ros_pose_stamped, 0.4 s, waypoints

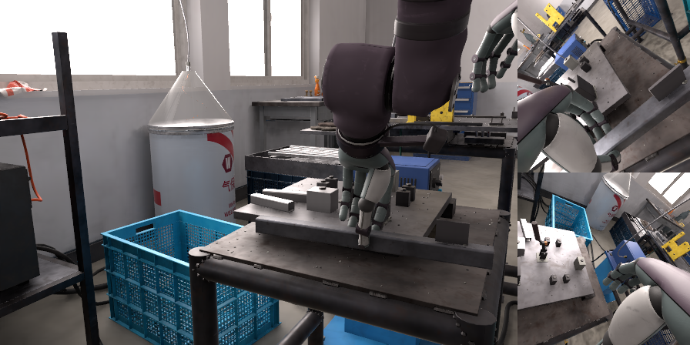R 593 -203 284, 0 0 -100, 100 0 0, 114, tips 15 -24 137, 21 109 141, 4 109 141, -13 110 136, -28 111 118. L 528 80 74, 8 9 -99, -75 66 0, 20, tips 16 -24 139, 21 -58 141, 4 -59 140, -13 -59 136, -28 -56 121. Camera -18 368 293, 95 -22 -20, -23 -97 -2
right_pose: {position: {x: 0.5930, y: -0.2025, z: 0.2838}, orientation: {x: -0.707, y: -0.707, z: 0.001, w: 0.001}}
right_gripper: {position: 0.1142}
right_thumb: {thumb_x: 0.0150, thumb_y: -0.0243, thumb_z: 0.1374}
right_index: {index_x: 0.0211, index_y: 0.1092, index_z: 0.1406}
right_middle: {middle_x: 0.0039, middle_y: 0.1095, middle_z: 0.1405}
right_ring: {ring_x: -0.0126, ring_y: 0.1100, ring_z: 0.1359}
right_little: {little_x: -0.0281, little_y: 0.1111, little_z: 0.1182}
left_pose: {position: {x: 0.5276, y: 0.0801, z: 0.0740}, orientation: {x: -0.410, y: 0.910, z: 0.025, w: 0.057}}
left_gripper: {position: 0.0197}
left_thumb: {thumb_x: 0.0161, thumb_y: -0.0239, thumb_z: 0.1393}
left_index: {index_x: 0.0206, index_y: -0.0583, index_z: 0.1411}
left_middle: {middle_x: 0.0037, middle_y: -0.0589, middle_z: 0.1401}
left_ring: {ring_x: -0.0128, ring_y: -0.0589, ring_z: 0.1362}
left_little: {little_x: -0.0275, little_y: -0.0560, little_z: 0.1208}

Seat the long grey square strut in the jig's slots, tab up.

right_pose: {position: {x: 0.5932, y: -0.2027, z: 0.2836}, orientation: {x: -0.707, y: -0.707, z: 0.000, w: 0.000}}
left_pose: {position: {x: 0.5668, y: 0.0551, z: 0.1722}, orientation: {x: -0.406, y: 0.912, z: 0.019, w: 0.056}}
left_gripper: {position: 0.0048}
left_thumb: {thumb_x: 0.0151, thumb_y: -0.0439, thumb_z: 0.1343}
left_index: {index_x: 0.0198, index_y: -0.0459, index_z: 0.1365}
left_middle: {middle_x: 0.0040, middle_y: -0.0537, middle_z: 0.1379}
left_ring: {ring_x: -0.0118, ring_y: -0.0549, ring_z: 0.1352}
left_little: {little_x: -0.0276, little_y: -0.0563, little_z: 0.1208}
